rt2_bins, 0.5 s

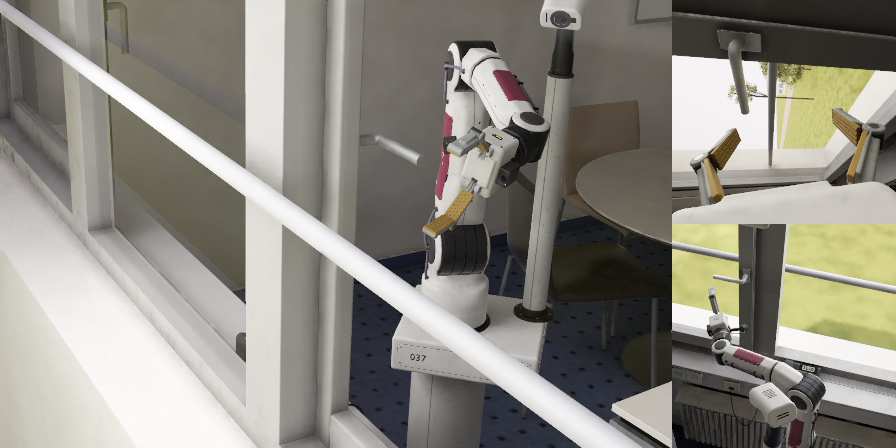R 578 35 1380, 92 -38 -9, -19 -22 -96, 144. Camera 2099 256 1948, -90 -23 -38, -26 97 3

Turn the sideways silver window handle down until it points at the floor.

0 132 119 169 156 101 70 0
